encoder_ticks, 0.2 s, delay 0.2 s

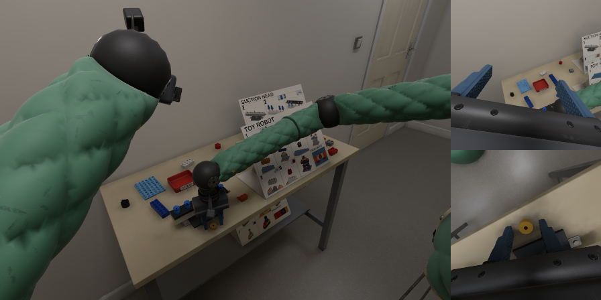R joints 68 8 -95 89 -112 82 -77, 671 212 26, 0 0 -100, 34 94 0, 44. L joints 32 79 -16 139 -126 51 20, 659 345 531, 88 -33 -35, -45 -82 -36, 110. Torso joints 795. Base. Camera 183 506 660, 68 -52 -52, -63 -77 -6
2824,2136,971,3056,775,2982,1174,44,2418,2944,1870,3630,612,2631,2280,110,795,0,0,2048

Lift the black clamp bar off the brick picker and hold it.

2835,2142,1008,3081,786,3024,1358,50,2418,2944,1870,3630,612,2631,2280,110,795,0,0,2048
